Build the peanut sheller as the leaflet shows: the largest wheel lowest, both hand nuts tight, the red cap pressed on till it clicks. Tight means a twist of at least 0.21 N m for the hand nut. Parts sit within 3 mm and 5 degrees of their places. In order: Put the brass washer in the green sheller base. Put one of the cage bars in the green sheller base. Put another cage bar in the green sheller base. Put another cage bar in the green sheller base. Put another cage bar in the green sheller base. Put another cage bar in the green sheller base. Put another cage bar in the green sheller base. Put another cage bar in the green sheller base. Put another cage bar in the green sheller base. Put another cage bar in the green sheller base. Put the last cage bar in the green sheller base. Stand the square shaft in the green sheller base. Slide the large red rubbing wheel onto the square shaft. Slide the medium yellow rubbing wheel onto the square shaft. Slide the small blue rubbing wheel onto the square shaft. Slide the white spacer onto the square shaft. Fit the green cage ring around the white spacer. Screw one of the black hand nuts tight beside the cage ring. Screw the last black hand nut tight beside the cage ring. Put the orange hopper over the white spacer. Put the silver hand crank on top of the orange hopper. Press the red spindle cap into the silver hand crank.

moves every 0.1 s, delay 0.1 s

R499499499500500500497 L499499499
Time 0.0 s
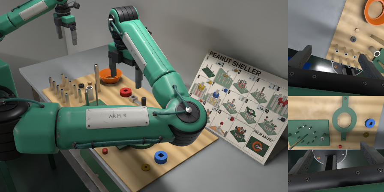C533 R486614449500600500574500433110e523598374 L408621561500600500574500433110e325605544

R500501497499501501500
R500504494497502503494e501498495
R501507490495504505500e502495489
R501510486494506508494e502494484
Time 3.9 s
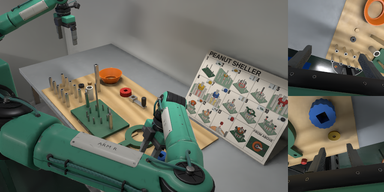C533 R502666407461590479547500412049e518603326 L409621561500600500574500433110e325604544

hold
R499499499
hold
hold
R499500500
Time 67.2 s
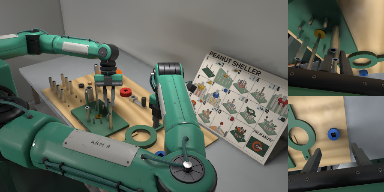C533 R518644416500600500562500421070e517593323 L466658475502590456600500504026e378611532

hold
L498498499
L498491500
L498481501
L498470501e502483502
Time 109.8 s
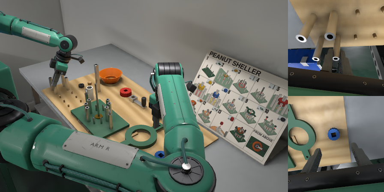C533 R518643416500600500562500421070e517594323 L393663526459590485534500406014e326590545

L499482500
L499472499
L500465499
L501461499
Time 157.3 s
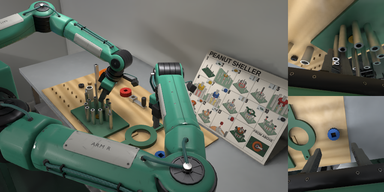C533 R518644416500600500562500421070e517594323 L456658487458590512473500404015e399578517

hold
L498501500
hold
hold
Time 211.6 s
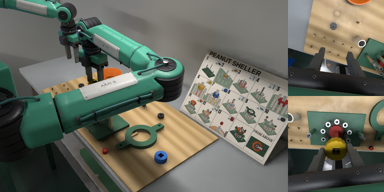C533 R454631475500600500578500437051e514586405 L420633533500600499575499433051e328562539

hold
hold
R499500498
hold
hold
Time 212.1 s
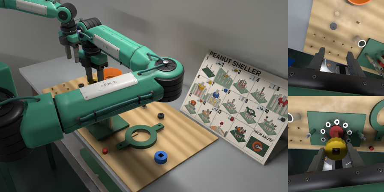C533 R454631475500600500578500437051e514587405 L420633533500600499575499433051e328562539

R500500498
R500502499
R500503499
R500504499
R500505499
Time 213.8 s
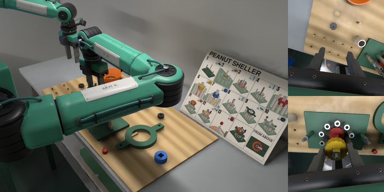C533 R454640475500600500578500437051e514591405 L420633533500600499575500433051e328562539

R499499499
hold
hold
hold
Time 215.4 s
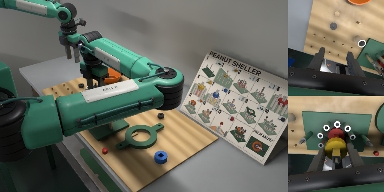C533 R454643475500600500578500437051e514593405 L420633533500600499575499433051e328562539

R500505498
R500505499
R500505499
R500505499
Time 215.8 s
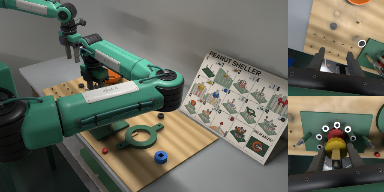C533 R454646475500600500578500437051e515595404 L420633533500600499575499433051e328562539

R500505499
R500504499
R499503499
R500503499
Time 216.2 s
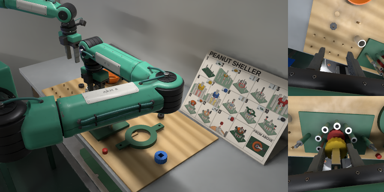C533 R454648475500600500578500437051e514596404 L420633533500600499575499433051e328562539

R500503498
R500503498
R500502499
R500501499
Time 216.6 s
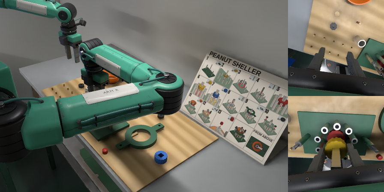C533 R454650475500600500578500437051e515597404 L420633533500600499575499433051e328562539

hold
hold
R500499499500500500514
R500499499500500500509
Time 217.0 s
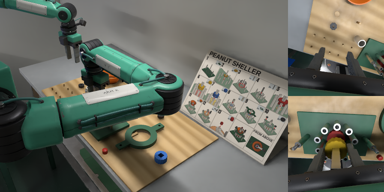C533 R454651475500600500578500437051e515597404 L420633533500600499575499433051e328562539

hold
hold
hold
R500492499
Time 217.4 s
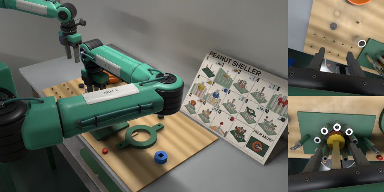C533 R454651475500600500578500437065e515597404 L420633533500600499575499433051e328562539

R500482499500500500505
R499469499
R499459498
R500455497
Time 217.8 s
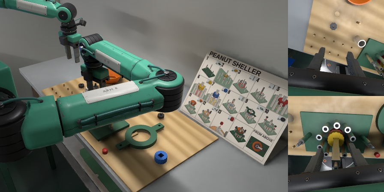C533 R454643475500600500578500437060e514594404 L420633533500600499575500433051e328562539

R502455496
R508464490
R516477483
R524491476500499500500
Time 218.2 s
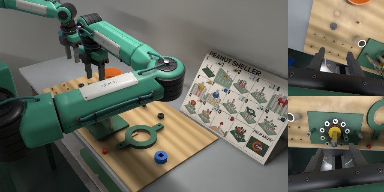C533 R456626473500600500578500437060e515585403 L420633533500600499575499433051e328562539

R530501472e514503463
R533506470500499500500
R533507469500499500500
R532509469500499500500
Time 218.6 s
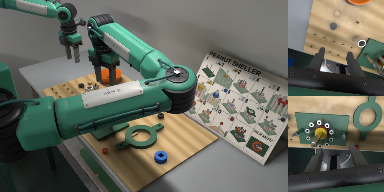C533 R468625462500600500579500438060e520585387 L420633533500600499575499433051e328562539

R532512469
R532514470
R532515470e503507457
R531517470
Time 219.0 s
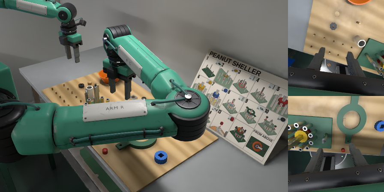C533 R482630450500600501579501439060e524590368 L420633532500600499575499433051e328562539

R530519470
R530521470
R530520470
R530519472
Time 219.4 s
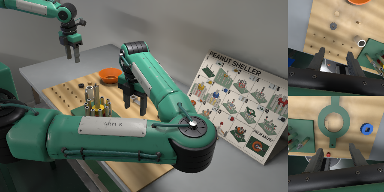C533 R495638437500600500579501439060e524594348 L420633532500600499575500433051e328562539

R529520474
R528521474
R527522474
R523527477e492503477
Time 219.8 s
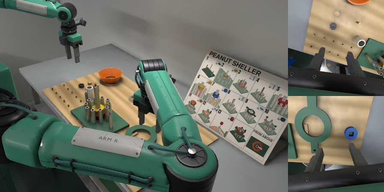C533 R508647425500600500579501439060e520598333 L420633532500600499575500433051e328562539

R517533482
R510531489
R504524494
R501514499
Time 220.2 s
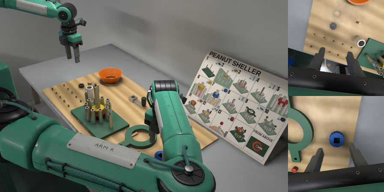C533 R516661417499600500579500439060e517600324 L420633532500600499575500433051e328562539

R500508500
R500505501
R499504500
R498504499
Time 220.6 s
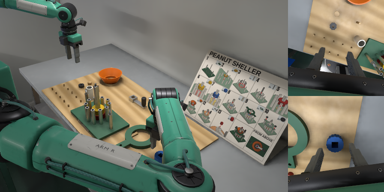C533 R517666417500600500579500439060e517601324 L420633532500600499575500433051e328562539

R498504499
hold
R499500500
hold
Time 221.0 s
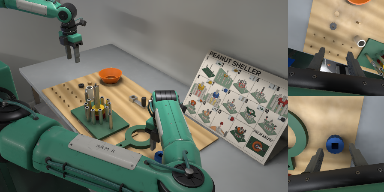C533 R517667417500600500579500439060e517602324 L420633532500600499575500433051e328562539

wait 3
R498499500
R498499501
hold
hold
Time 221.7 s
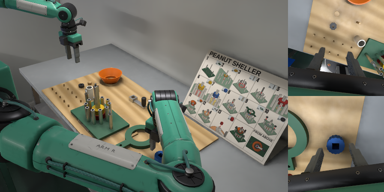C533 R517668417500600500579500439060e517602324 L420633532500600499575500433051e328562539

hold
R499501500500499500496
R499503500
R499505501
R499505501
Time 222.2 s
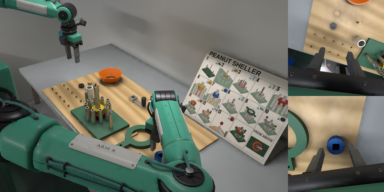C533 R517668417500600500580500440056e517602325 L420633532500600499575500433051e328562539

R500504500
R500503499
R499503499500501499503
R498503500
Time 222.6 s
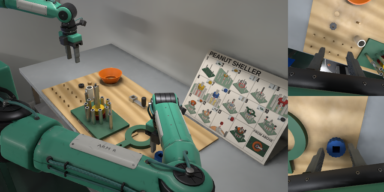C533 R517670418500600500580500440056e517603325 L420633532500600499575500433051e328562539

R498503500500500500497
R500502500
R500501499
R500501499
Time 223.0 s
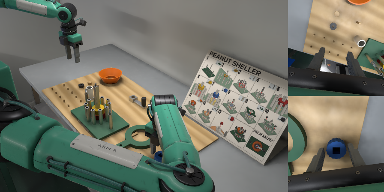C533 R517672418500600500579500439054e517603325 L420633532500600499575500433051e328562539

hold
hold
R499499500500500500494
hold
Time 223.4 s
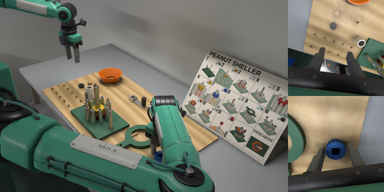C533 R517673418500600500579500439054e517603325 L420633532500600499575500433051e328562539

R499499500500500500494
R499499500500500500494
R499499500500500500494
hold
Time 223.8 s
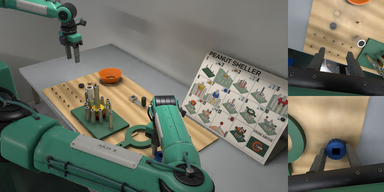C533 R517673418500600500579500439045e517603325 L420633532500600499575500433051e328562539

R499499500500500500494
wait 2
R499491499
R499481499
R498469499
R496462500
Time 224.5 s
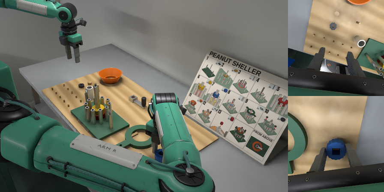C533 R517669418500600500579500439045e517602325 L420633532500600499575500433051e328562539

R493461504
R489466508e505490511
R484471513
R481475518
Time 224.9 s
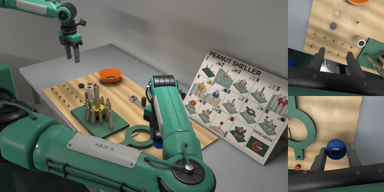C533 R514654419500600500579500439045e518598326 L420633532500600500575500433051e328562539

R478479523
R475480526500501500500
R474480526
R474481526
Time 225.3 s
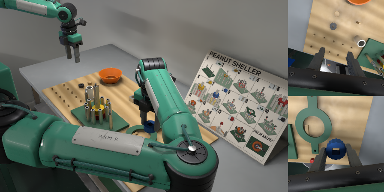C533 R506644429500600500579500439045e522596337 L420633532500600500575500433051e328562539

R475481525
R475480524
R475480524500501500500e502489538
R474481526
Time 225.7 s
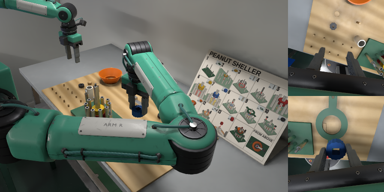C533 R495636440500600500579500438045e524594352 L420633532500600499575500433051e328562539

R474482527
R474483526
R473485526
R473488526
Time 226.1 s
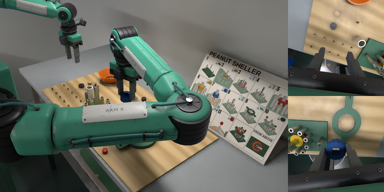C533 R485629452500600499578499438045e524589369 L420633533500600499575500433051e328562539

R473492526
R473495526e491493537
R477497521
R483498515
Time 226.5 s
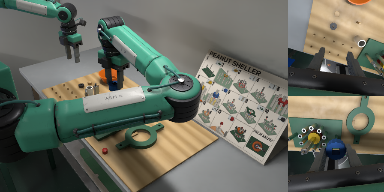C533 R473625463500600499578499438045e521586386 L420633533500600499575500433051e328562539

R490499508
R495499503
R497499502
R496499502
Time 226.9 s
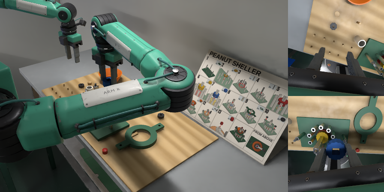C533 R468625468500600499578500438045e519585392 L420633533500600499575500433051e328562539

R496498503
R497498502
hold
R499499499
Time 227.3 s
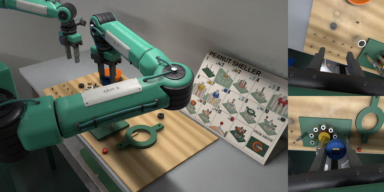C533 R467625470500600500578500438045e518585394 L420633533500600499575500433051e328562539

hold
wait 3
R500500498
hold
hold
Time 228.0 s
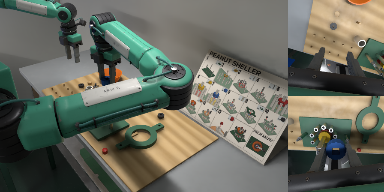C533 R467625470500600500578500438045e518585394 L420633533500600499575499433051e328562539

hold
R497499500
R492499501
R487499504
R483500506
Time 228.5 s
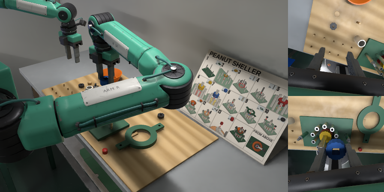C533 R465625470500600500578500438045e518585395 L420633533500600499575500433051e328562539

R482499507501501500500
R483499507
R484499506
R484501505
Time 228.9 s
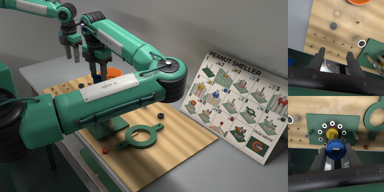C533 R458625473500600500578500437045e515585401 L420633533500600499575500433051e328562539

R490504503
R495506500
R499506498
R500504498
